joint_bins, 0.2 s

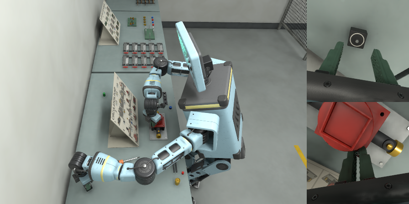R joints 116 -4 -98 98 -84 88 -143, 341 79 67, -6 -12 -99, -90 43 0, 7. L joints 104 60 -79 57 85 -89 52, 550 573 64, -1 0 -100, -82 57 1, 50. Torso joints 428. Base. Camera 88 1047 1260, 18 -69 -70, -95 -30 4

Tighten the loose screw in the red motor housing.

130 128 126 129 129 126 215 0 128 128 128 128 128 128 128 115 128 128 128 128
